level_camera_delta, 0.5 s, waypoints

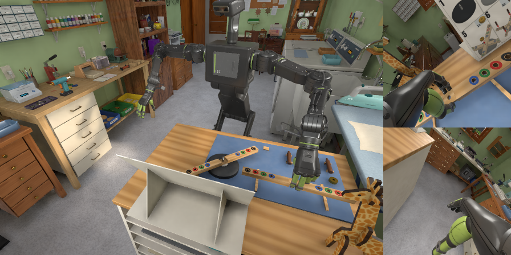R -314 640 1145, 0 100 0, -54 0 -84, 96, tips 15 -12 123, 21 106 124, 4 106 125, -13 107 122, -28 104 102. L 363 572 474, 0 100 0, 36 0 93, 25, tips 15 -23 124, 23 -63 125, 6 -63 125, -10 -42 56, -22 -42 51. Base. Camera 1503, -2 56 83, 100 3 0

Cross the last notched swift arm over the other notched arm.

R500500500t500500500 L451477532500519501485t501477494i498511496m500510496r500498499l501501501 B500500500
